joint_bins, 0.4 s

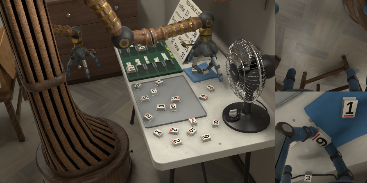R joints 0 18 13 80 -4 -97 -17, 666 -344 805, 1 0 -100, 100 7 1, 31, tips 0 -26 178, 125 0 172, 0 25 178, -126 0 171. L joints -1 -30 23 89 13 -62 65, 198 419 567, 0 0 -100, 0 -100 0, 195, tips 0 110 179, 110 0 179, 0 -110 179, -110 0 179. Torso joints 508. Base. Camera -242 -1572 1774, 31 75 -58, 90 -44 -8

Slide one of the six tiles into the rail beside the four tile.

104 102 120 166 136 115 170 21 128 125 129 125 128 130 128 133 130 132 128 130 128 128 128 128 128 128 128 255 128 128 128 128 128 128 128 128 128 128 128 128 128 128 128 128
